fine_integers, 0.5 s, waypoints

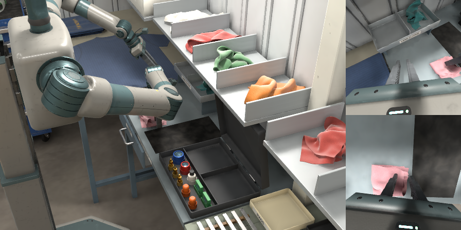R 485 248 15, 3 3 -100, -14 -99 -4, 43. L 568 492 150, 54 -20 -82, -34 -94 0, 22. Base. Camera 7 -1286 1191, 28 77 -58, 94 -35 -2
48476,24780,1542,-30986,2118,-506,4349,56767,49234,15020,28549,-5017,9007,2219,0,0,0

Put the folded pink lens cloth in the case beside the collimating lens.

48508,25326,951,-30688,2116,-578,3183,56830,49263,14997,28542,-5013,8999,2219,-9,6,-5
